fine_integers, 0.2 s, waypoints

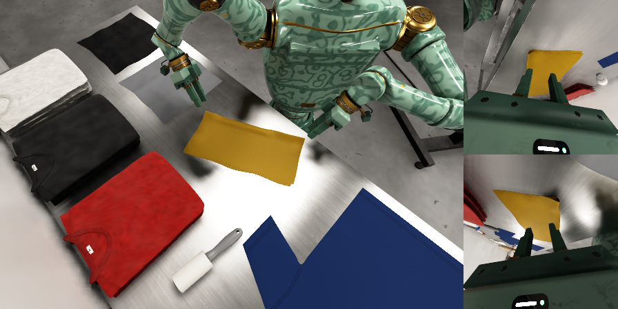R 247 -419 97, 47 42 -78, -88 28 -38, 33. L 360 -51 87, 17 -52 -84, 90 -26 34, 33. Camera 773 -309 727, -45 0 -89, -1 100 0
24684,-41947,9724,-15630,18990,393,3314,35964,-5074,8654,21239,14596,-2202,3311

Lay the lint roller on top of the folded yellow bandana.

28528,-41529,12318,-16744,18872,-209,3553,37133,-2342,12217,21279,14664,-2236,3311
